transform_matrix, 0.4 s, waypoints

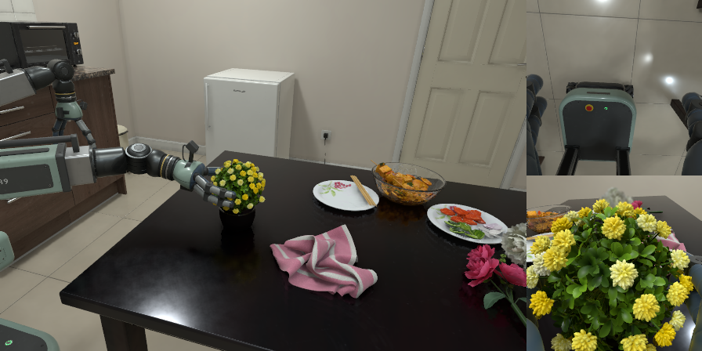R 368 -751 111, 9 -98 -18, -100 -9 0, 119, tips 0 -74 145, 12 61 148, -12 63 147. L 586 -80 61, 0 0 -100, 0 -100 0, 126, tips 0 75 145, 12 -74 147, -12 -74 147. Camera -311 -1002 469, 88 24 -41, 28 -96 4
right matrix: 0.016 -0.995 0.093 0.368 -0.181 -0.095 -0.979 -0.751 0.983 -0.001 -0.182 0.111; gripper: 0.119; thumb: 0.000 -0.074 0.145; index: 0.012 0.061 0.148; middle: -0.012 0.063 0.147
left matrix: 1.000 0.000 0.000 0.586 0.000 -1.000 0.002 -0.080 0.000 -0.002 -1.000 0.061; gripper: 0.126; thumb: 0.000 0.075 0.145; index: 0.012 -0.074 0.147; middle: -0.012 -0.074 0.147

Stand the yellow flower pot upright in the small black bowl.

right matrix: 0.017 -0.995 0.094 0.368 -0.182 -0.095 -0.979 -0.751 0.983 -0.001 -0.183 0.105; gripper: 0.104; thumb: 0.000 -0.063 0.149; index: 0.012 0.053 0.148; middle: -0.012 0.050 0.149
left matrix: 1.000 -0.001 0.000 0.586 -0.001 -1.000 0.001 -0.080 0.000 -0.001 -1.000 0.061
